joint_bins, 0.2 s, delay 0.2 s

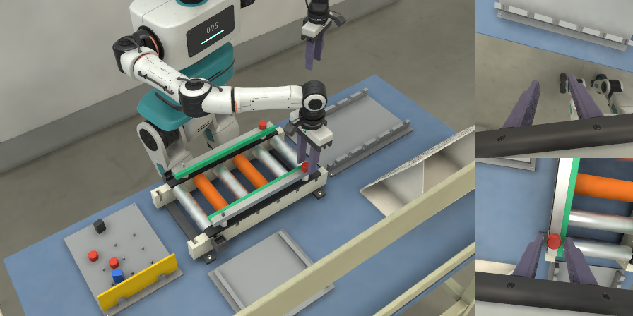R joints 95 8 -90 50 -87 94 -34, 595 -83 137, 0 0 -100, -97 24 0, 39. L joints 118 73 -105 130 -77 94 -115, 331 296 159, 0 0 -100, 16 -99 0, 52. Torso joints 380. Base. Camera 1141 -927 1248, -47 48 -74, 73 68 -2

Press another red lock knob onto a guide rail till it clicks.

132 129 130 129 130 132 128 75 128 128 128 128 128 128 128 102 128 128 128 128
